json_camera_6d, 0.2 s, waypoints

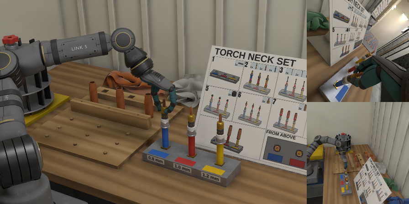R 29 16 1393, 4 89 46, 90 17 -40, 11, tips 13 28 104, 17 52 105, 3 51 105. Base. Camera 792, -5 -89 -45
{"arm": {"position": [0.029, 0.016, 1.393], "rotation": [0.429, -0.431, 0.794, 0.902, 0.165, -0.398], "gripper": 0.011, "thumb": [0.013, 0.028, 0.104], "index": [0.017, 0.052, 0.105], "middle": [0.003, 0.051, 0.105]}, "base": [0.000, 0.000, 0.000]}

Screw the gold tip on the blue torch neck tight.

{"arm": {"position": [0.029, 0.018, 1.393], "rotation": [0.919, -0.215, 0.330, 0.390, 0.392, -0.833], "gripper": 0.000, "thumb": [0.015, 0.037, 0.101], "index": [0.017, 0.046, 0.103], "middle": [0.004, 0.047, 0.103]}, "base": [0.000, 0.000, 0.000]}
